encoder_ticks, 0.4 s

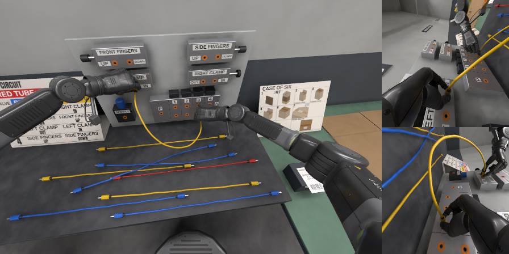R joints 58 29 -72 72 101 -24 -95, 617 -41 85, 70 20 -68, -11 98 18, 1, tips 12 35 124, 16 58 125, 6 45 62, -10 43 56, -22 42 51. L joints 64 59 -63 98 94 -26 -61, 586 216 266, 74 -11 -66, -18 92 -34, 1, tips 13 -36 124, 17 -58 126, 6 -45 63, -10 -43 55, -22 -42 51. Torso joints 379. Base. Head 0 48. Camera 67 0 620, 67 0 -74, 0 -100 0
2710,2374,1224,2862,3202,1771,969,1,12,35,124,16,58,125,6,45,62,-10,43,56,-22,42,51,2780,2725,1332,3168,3113,1752,1353,1,13,-36,124,17,-58,126,6,-45,63,-10,-43,55,-22,-42,51,379,0,0,2048,2048,2594

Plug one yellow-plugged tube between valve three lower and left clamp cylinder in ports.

2710,2366,1231,2847,3208,1768,955,0,19,74,103,24,19,101,6,45,62,-10,43,55,-21,42,51,2780,2719,1336,3154,3122,1750,1339,0,22,-76,101,25,-18,101,6,-45,63,-10,-44,55,-22,-42,51,379,0,0,2048,2048,2594
